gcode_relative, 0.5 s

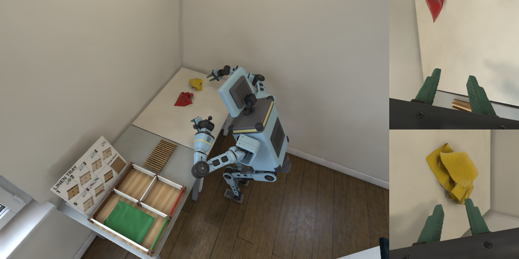R 657 -505 904, 75 12 -66, 64 15 75, 36. L 494 171 980, 67 -36 -64, -57 30 -77, 44. Base. Camera 50 1141 2191, 26 -59 -77, -89 -45 4

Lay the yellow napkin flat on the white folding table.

T1 G91 G1 X40.1 Y20.7 Z-40.1 A-8.8 B-3.4 C15.9 S34.5
T2 G91 G1 X-0.4 Y0.0 Z0.2
